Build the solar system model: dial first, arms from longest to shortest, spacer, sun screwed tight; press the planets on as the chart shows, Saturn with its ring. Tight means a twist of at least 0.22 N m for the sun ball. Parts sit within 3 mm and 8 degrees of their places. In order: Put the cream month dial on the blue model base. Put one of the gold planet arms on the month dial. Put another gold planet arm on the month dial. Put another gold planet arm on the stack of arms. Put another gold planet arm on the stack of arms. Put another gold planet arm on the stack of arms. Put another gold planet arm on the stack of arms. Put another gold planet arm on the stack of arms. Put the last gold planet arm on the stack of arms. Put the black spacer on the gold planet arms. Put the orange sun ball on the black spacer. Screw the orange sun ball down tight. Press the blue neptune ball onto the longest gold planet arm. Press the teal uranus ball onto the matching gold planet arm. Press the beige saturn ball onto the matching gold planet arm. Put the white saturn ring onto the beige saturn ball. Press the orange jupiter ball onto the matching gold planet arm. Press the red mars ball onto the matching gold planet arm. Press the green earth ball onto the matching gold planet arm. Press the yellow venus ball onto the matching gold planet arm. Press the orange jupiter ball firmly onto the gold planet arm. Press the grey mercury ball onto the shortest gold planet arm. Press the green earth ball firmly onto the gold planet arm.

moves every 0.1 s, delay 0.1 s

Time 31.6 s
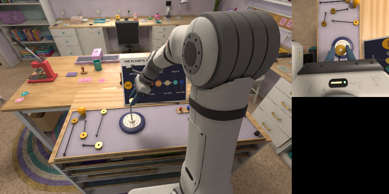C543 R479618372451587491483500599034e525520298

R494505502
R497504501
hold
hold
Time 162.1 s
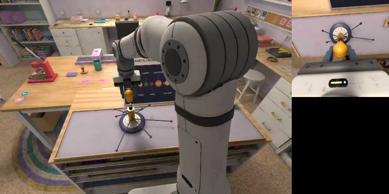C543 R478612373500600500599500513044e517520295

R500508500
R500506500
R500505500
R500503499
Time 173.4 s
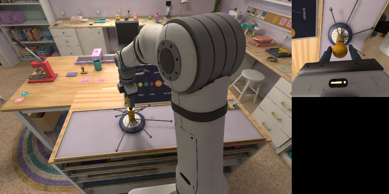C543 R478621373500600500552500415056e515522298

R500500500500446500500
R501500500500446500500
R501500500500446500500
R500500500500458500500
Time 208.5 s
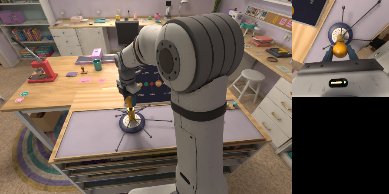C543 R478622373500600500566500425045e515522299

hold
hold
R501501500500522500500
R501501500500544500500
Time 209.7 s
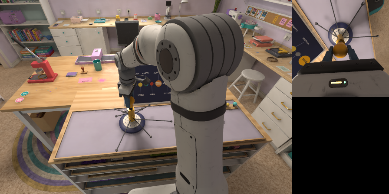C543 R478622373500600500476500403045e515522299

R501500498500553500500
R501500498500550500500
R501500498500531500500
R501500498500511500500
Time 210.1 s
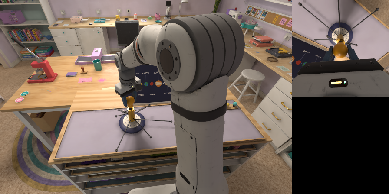C543 R478622373500600501419500442045e515522298

hold
hold
R501499498499514500500
R501499498499526500500
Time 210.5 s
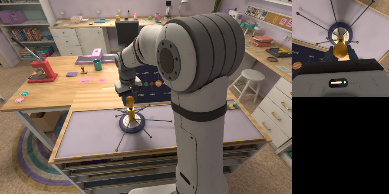C543 R478622373500600501413500450045e515522298

R501499498500519500500
R500499499500507500500
hold
R500499499
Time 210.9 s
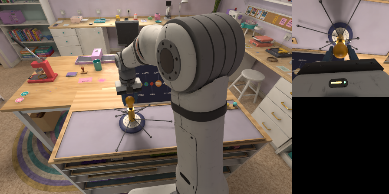C543 R478622373500600501404500472045e515522298

hold
hold
R500499499500515500500
R500499499500526500500
R500499499500519500500
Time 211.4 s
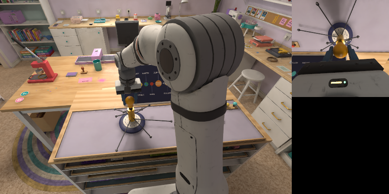C543 R478622373500600500401500487045e515522298

hold
hold
hold
R500499499500510500500
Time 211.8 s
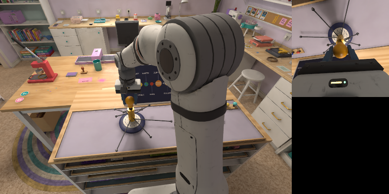C543 R478622373500600500400500497045e515522298

R500500499500520500500
R500500499500523500500
R500499499500522500500
R500499500500514500500
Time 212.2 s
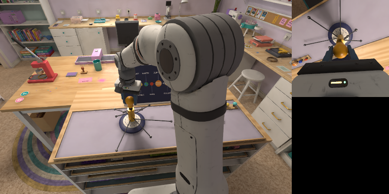C543 R478622373500600500403500524045e515522298

hold
hold
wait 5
R501499500500510500500
R500499500500520500500
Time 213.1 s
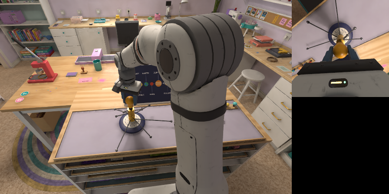C543 R478622373500600500405500532045e515522299

R501499500500524500500
R501499501500522500500
R501500500500514500500
hold
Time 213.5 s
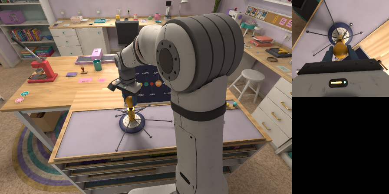C543 R478622374500600500419500559045e515522299

hold
R500500500500501500494
R500500500500502500500
R500500500500509500500
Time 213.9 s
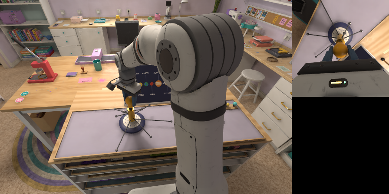C543 R478622374500600500422500562045e515522299

R500499500500516500500
R500499499500520500500
R500499499500519500500
R500499500500512500500
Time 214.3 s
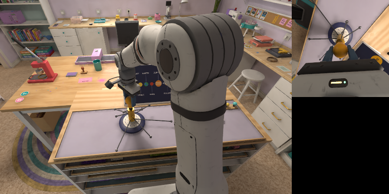C543 R478622373500600500435500576045e515522299

R500499500500505500500
hold
hold
R500499499500508500500
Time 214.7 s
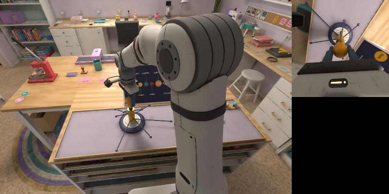C543 R478622373500600500443500582045e515522299

R500499499500515500500
R500499499500517500500
R500499499500516500500
R500499499500511500500
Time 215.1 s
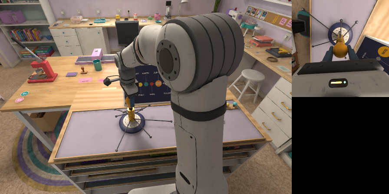C543 R478622373500600500458500591045e515522298

hold
hold
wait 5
R500499499500501500515
R500499499500501500512
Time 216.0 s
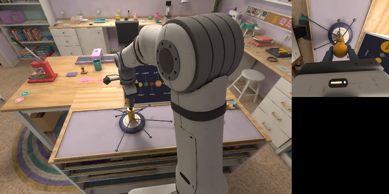C543 R478622373500600500466500594045e515522298

hold
hold
hold
hold
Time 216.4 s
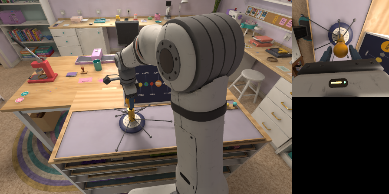C543 R478622373500600500467500594057e515522298

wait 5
R500500499
hold
R500500500
hold
hold
R500495500
R500490499
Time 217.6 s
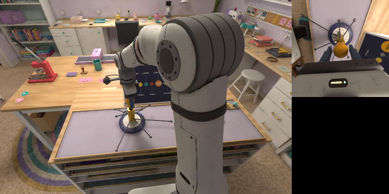C543 R478622373500600500467500594057e515522298

R500483500
R500478501
R503476502
R509476503
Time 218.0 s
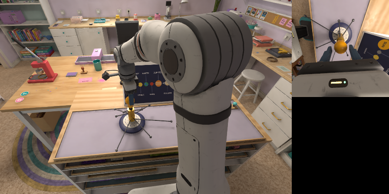C543 R478615373500600500467500594057e516521296

R523489507500501500500
R536505510500502500495
R543515513500503500500
R544517514500503500500
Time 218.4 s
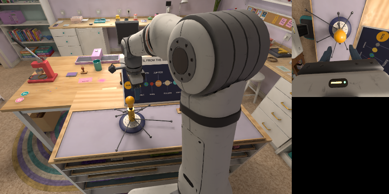C543 R488611376500600500468500595057e520520295

R544517513500503500500
R544517512500503500495
R544518511500503499500
R544519511
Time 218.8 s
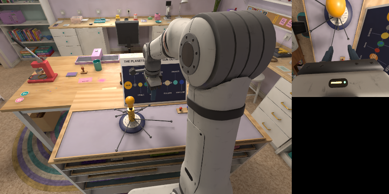C543 R507618382499600500472500596047e524521299

R544518511500502499500
R545516511500503500496
R545517511501503500500
R544519511501503499500
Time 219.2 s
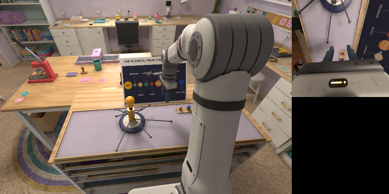C543 R526626387500600500476500597043e529523305

R544518511500503499500
R544516511500503499494
R546515511500503500500
R545515511500502500500
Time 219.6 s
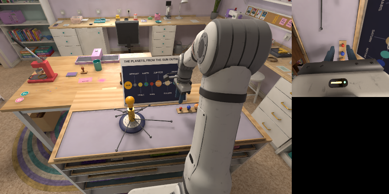C543 R546634391500600500480500598037e536526312

R537518509500502499500
R526521507
R514520504
R505517502501500500500
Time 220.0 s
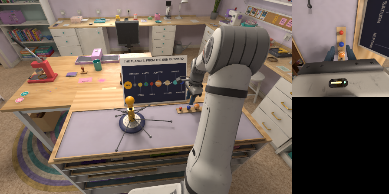C543 R562642395500600499483501599037e544532320

R500513500
R499509500
hold
hold
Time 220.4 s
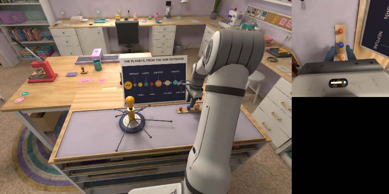C543 R563648396500600500483500599037e545534323

R500500500
hold
R500501500500500500497
R500503500500500500507
R501506500
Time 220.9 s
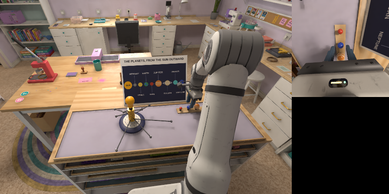C543 R563649396500600500483500599034e545534324

R501509501
R501511501
R501511501
R501510501
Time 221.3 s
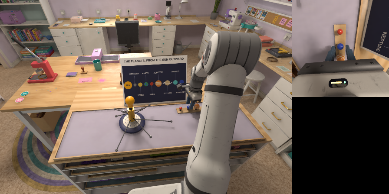C543 R564652396500600500483500599034e545536326

R500508500
R500506500
R500504500
R500503500
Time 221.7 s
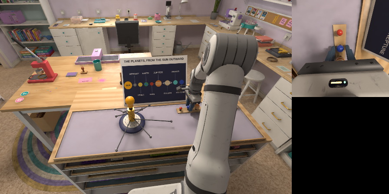C543 R564656397500600500483500599034e546537328

R500502499
hold
hold
hold
